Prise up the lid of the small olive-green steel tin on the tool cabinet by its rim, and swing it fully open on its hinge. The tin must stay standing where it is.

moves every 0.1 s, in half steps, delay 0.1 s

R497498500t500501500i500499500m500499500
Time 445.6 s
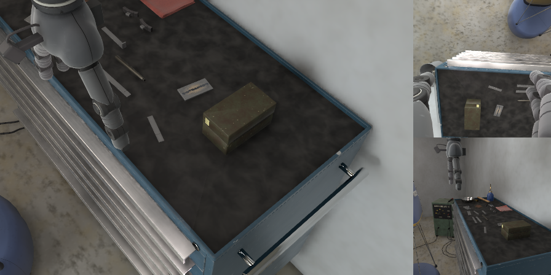C554 R462628358500600499434500575153t500408677i515590678m485590678e384544279

R507502507t500509500i500491500m500491500e505496507
R525510520500500497500t500512500i500488500m500488500e506480527
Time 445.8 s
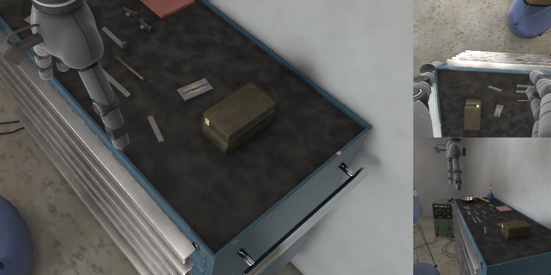C554 R463628358500600500434500575153t500411677i515587679m485587679e384543280

R545520537501500496500t500511500i500489500m500489500e514470545
R559530550501500496500t500509499i500490499m500490499e539482546
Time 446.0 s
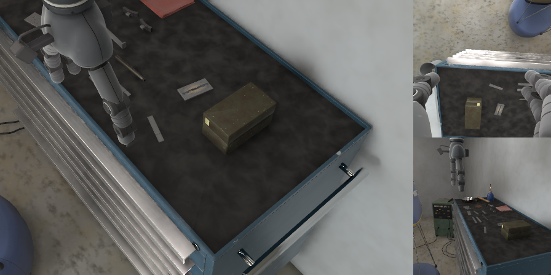C554 R467631362501600499434501575137t500420677i515578679m485578679e385539286

R568536556503500494500t500507500i500496500m500496500e563502538
R574536555504500493500t500506500i500496500m500496500e571514531
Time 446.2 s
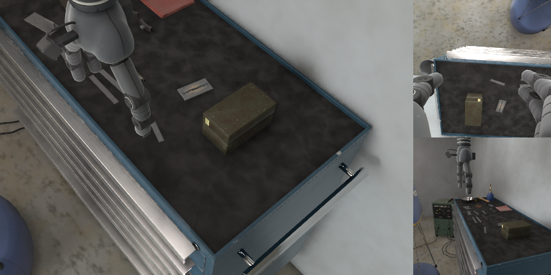C554 R475635368502600499434501575127t500425677i515573678m485573678e391538291

R572536554502500491500t500498500e571518531
R570538554502500491500t500505502i500490501m500490501e570520533
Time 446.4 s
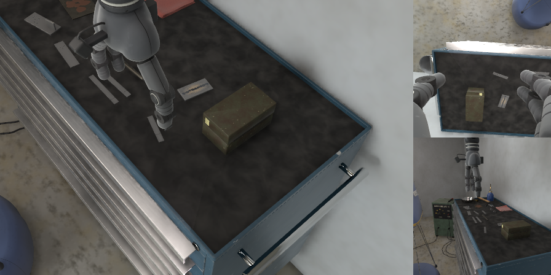C554 R483639373503600500434502575124t500426677i515573678m485573678e399539296

R568540556502500491500t500501500i500498500m500498500
R570542554504500490500t500508501i500495501m500495501
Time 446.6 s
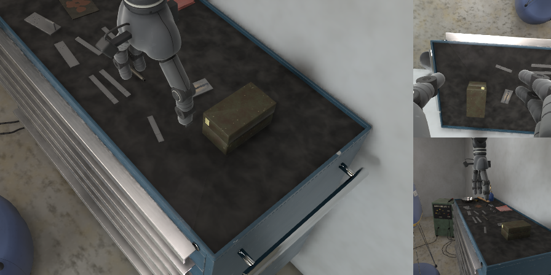C554 R491643379506600500434504575117t500428678i515568679m485568679e406540301

R568544553504500490500t500516500i500489500m500489500
R569546551505498491500t500500499i500499500m500499500e570534530
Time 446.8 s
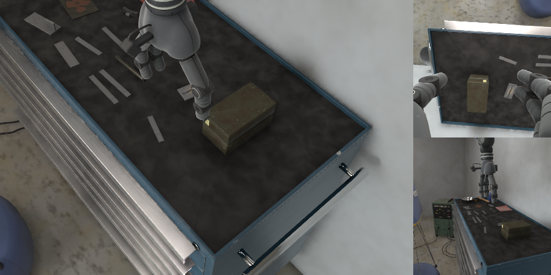C554 R498648385508600501435505576110t500434678i515566679m485566679e413542305

R569548551505498491500t500494499i500505499m500505499e580554521
R565550550504500490500e579556520
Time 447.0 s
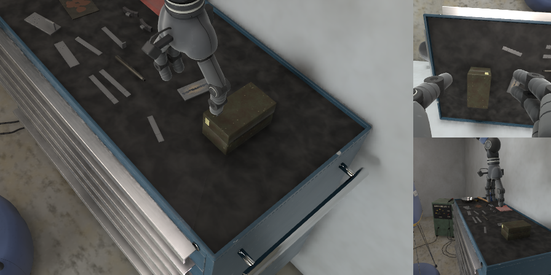C554 R506654390510599502434505575111t500432678i515565679m485565679e420546309

R564554549504500490500e565544529
R562554550502500489500t500499499e557534538
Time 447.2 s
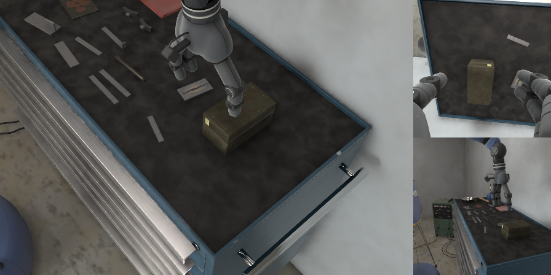C554 R514660395513599503434507575120t500428677i515570678m485570678e427550313

R558558546502500489500
R555562544505500488500
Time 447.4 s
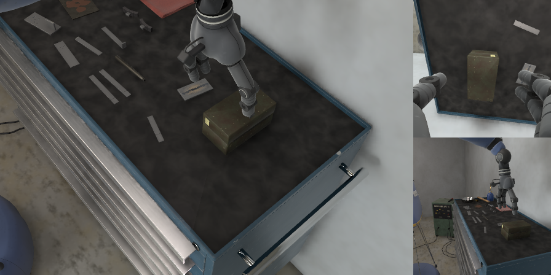C554 R520666400516599503435509575120t500428677i515570678m485570678e433553318

R546560533505500488500
R532548524504498490500
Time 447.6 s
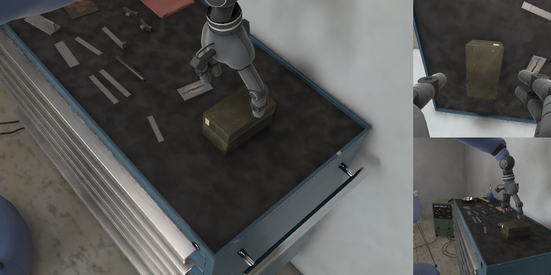C554 R526673404519598504435510576120t500428676i515570678m485570678e437556321

R516528515
R505508507
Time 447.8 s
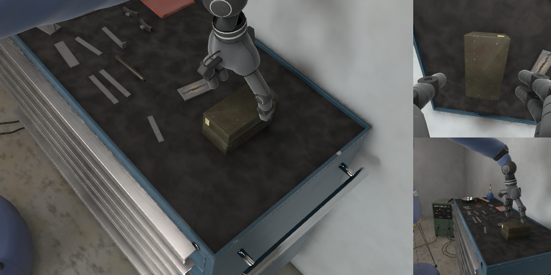C554 R528677406521598504435511575120t500428676i515570678m485570678e439558322

hold
hold
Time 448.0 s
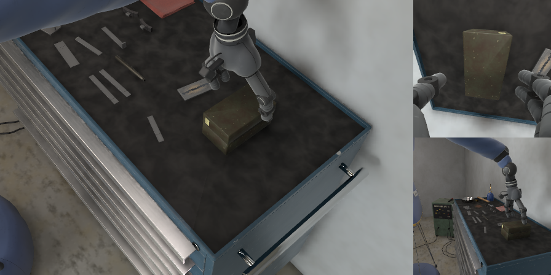C554 R528677406522598505435511575120t500428676i515570678m485570678e439558322

hold
hold
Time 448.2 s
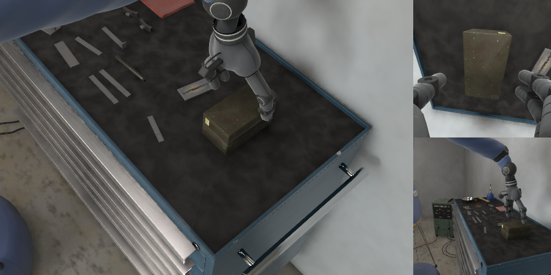C554 R529677406522597505435511575120t500428676i515570678m485570678e439558321

hold
R494494500
hold
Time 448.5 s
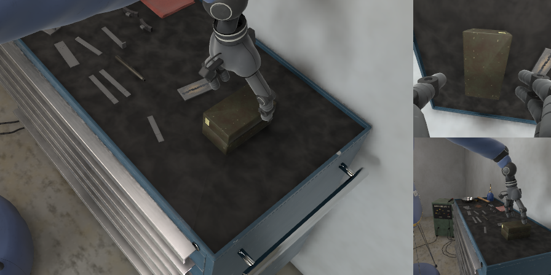C554 R528677406522597505435511575120t500428676i515570678m485570678e439558321

hold
hold
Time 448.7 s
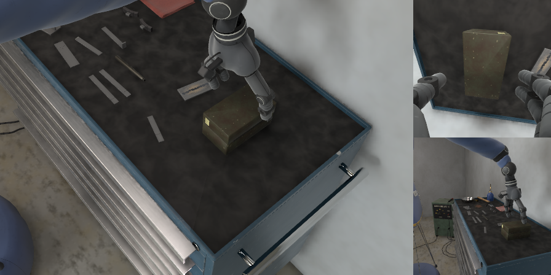C554 R528677406522597505435511575120t500428676i515570678m485570678e439558321

R497512503501500499500t500506500i500496500m500496500
R497526506t500513500i500489500m500489500
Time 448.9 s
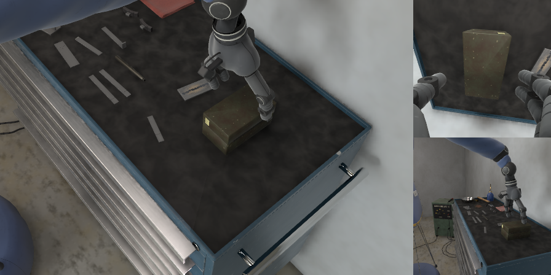C554 R528678406522597505435511575119t500429676i515570678m485570678e440559321

R497538503i500488500m500488500
R497538503t500508500i500488500m500488500
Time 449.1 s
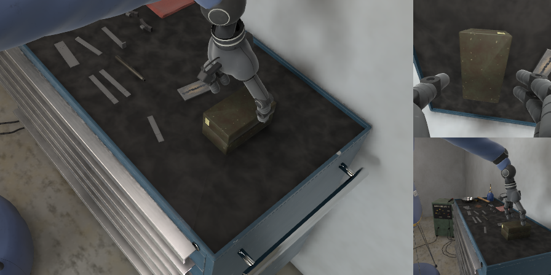C554 R528682406522597505435511575101t500438676i515562678m485562678e441560321

R496534502t500504500i500488500m500488500
R496526502t500503500i500488500m500488500
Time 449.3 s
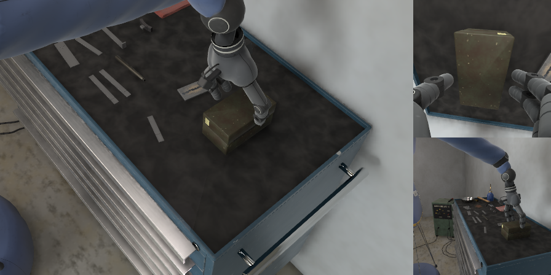C554 R528686407522597505435511575092t500441676i515555678m485555678e443562321

R497514500t500505500i500495500m500495500
R497506500t500508500i500496500m500496500
